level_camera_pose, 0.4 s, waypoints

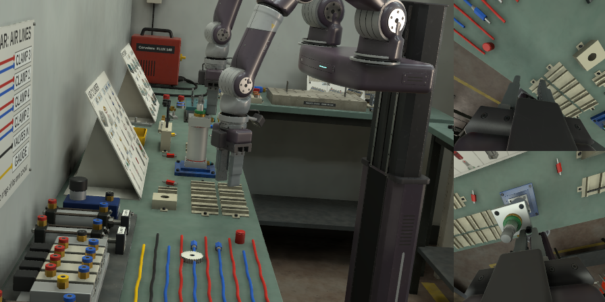R -13 358 2069, 0 100 0, 2 0 100, 12. L 41 432 1595, 0 100 0, -57 0 82, 39. Base. Camera 543, 2 22 97, 100 -9 0
R497589767500600500502500600012 L510608649500600500443500582039 B500500500

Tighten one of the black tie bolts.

R496589769500600500435500576027
